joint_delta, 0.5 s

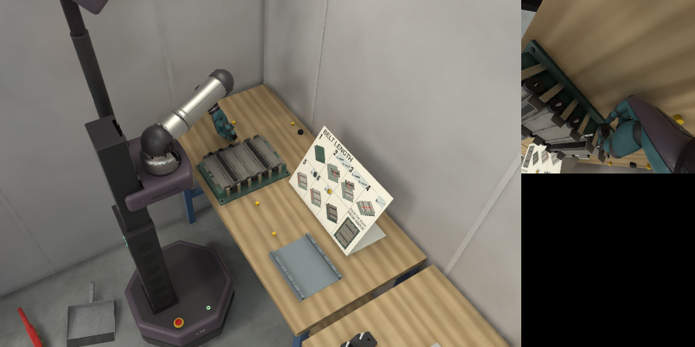R joints -25 84 42 74 -83 92 -17, 446 218 56, 34 -94 -10, -3 10 -99, 12, tips 15 28 124, 16 66 126, 7 44 68, -10 42 60, -21 40 54. Torso joints 826. Base. Camera -173 -1131 1488, 32 57 -75, 87 -49 1

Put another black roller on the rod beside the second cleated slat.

R492518472474497533496488t500505499i500495499m500500500r500500500l500500500
